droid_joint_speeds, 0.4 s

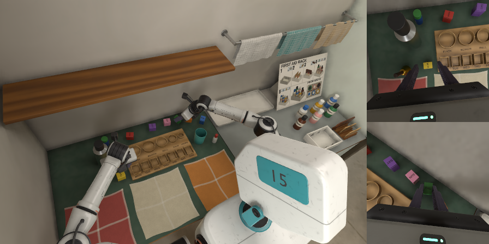R joints 91 20 -95 59 -95 58 16, 709 -99 793, 45 21 -87, 43 -90 0, 27. L joints 113 58 -106 104 -88 81 45, 513 301 859, 26 0 -97, 0 -100 0, 64. Torso joints 206. Base. Camera 39 354 1792, 50 -37 -79, -47 -88 12

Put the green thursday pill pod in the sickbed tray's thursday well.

[0.18, 0.03, 0.04, 0.15, 0.02, 0.18, 0.16, 0.83, 0.00, 0.00, 0.00, 0.00, 0.00, 0.00, 0.00, 0.50, 0.000, 0.000, 0.000, 0.000]
